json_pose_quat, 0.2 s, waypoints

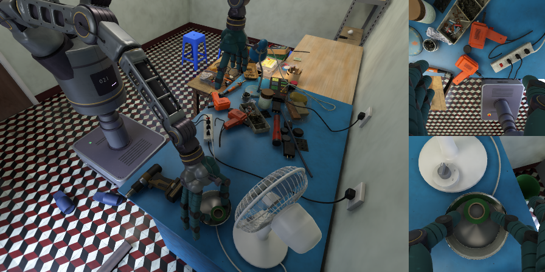R 1062 -248 56, 52 -15 -84, -28 -96 0, 67, tips 0 -51 232, 37 124 232, 0 44 235, -37 125 232. L 794 332 281, 0 0 -100, 0 -100 0, 202, tips 0 120 232, 37 -117 234, 0 -117 234, -37 -117 234. Camera 1186 -545 829, -35 57 -74, 84 54 2
{"right": {"position": [1.062, -0.248, 0.056], "rotation": [0.040, 0.950, -0.135, 0.277], "gripper": 0.067, "thumb": [0.000, -0.051, 0.232], "index": [0.037, 0.124, 0.232], "middle": [0.000, 0.044, 0.235], "ring": [-0.037, 0.125, 0.232]}, "left": {"position": [0.794, 0.332, 0.281], "rotation": [0.000, -1.000, 0.000, 0.001], "gripper": 0.202, "thumb": [0.000, 0.120, 0.232], "index": [0.037, -0.117, 0.234], "middle": [0.000, -0.117, 0.234], "ring": [-0.037, -0.117, 0.234]}}

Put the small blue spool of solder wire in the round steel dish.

{"right": {"position": [1.058, -0.248, 0.075], "rotation": [0.041, 0.951, -0.136, 0.275], "gripper": 0.065, "thumb": [0.000, -0.048, 0.232], "index": [0.037, 0.151, 0.217], "middle": [0.000, 0.045, 0.235], "ring": [-0.037, 0.150, 0.218]}, "left": {"rotation": [0.001, -1.000, 0.000, 0.001]}}
